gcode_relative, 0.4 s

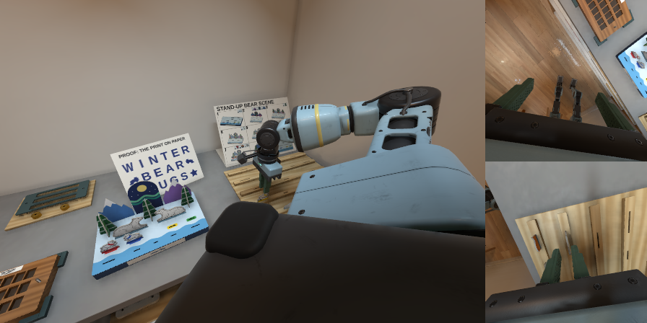R 269 -561 92, 1 1 -100, 78 -63 0, 19. L 493 125 331, 0 0 -100, 0 -100 0, 110. Base. Head -63 34. Camera 116 -79 541, 37 -74 -56, -89 -45 0

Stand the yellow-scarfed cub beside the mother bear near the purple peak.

T1 G91 G1 X-1.6 Y-1.7 Z-6.7
